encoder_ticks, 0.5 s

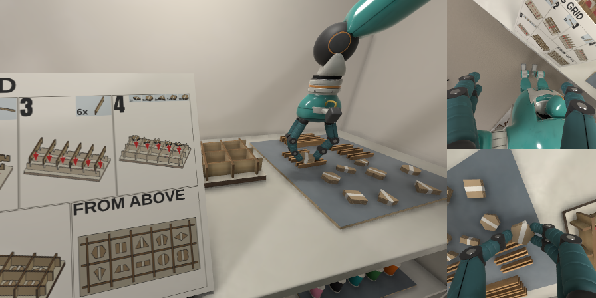R joints 44 119 -66 126 95 -49 -13, 269 -475 80, 0 -1 -100, 79 61 0, 28, tips 0 -23 146, 12 22 147, -12 22 147. L joints 120 65 -52 107 -53 116 -8, 338 154 454, 0 0 -100, 0 -100 0, 126, tips 0 75 145, 12 -74 147, -12 -74 147. Torso joints 463. Base. Head -46 25. Camera 171 -66 263, 63 -65 -42, -72 -70 0
2548,3396,1300,3482,3128,1494,1896,28,0,-23,146,12,22,147,-12,22,147,3410,2789,1459,3266,1440,3363,1958,126,0,75,145,12,-74,147,-12,-74,147,463,0,0,2048,1527,2333

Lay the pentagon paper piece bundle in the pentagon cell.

2611,3341,1327,3450,3142,1400,2138,14,0,-20,145,12,20,146,-12,20,146,3406,2789,1457,3268,1439,3361,1957,126,0,75,145,12,-74,147,-12,-74,147,464,0,0,2048,1528,2333
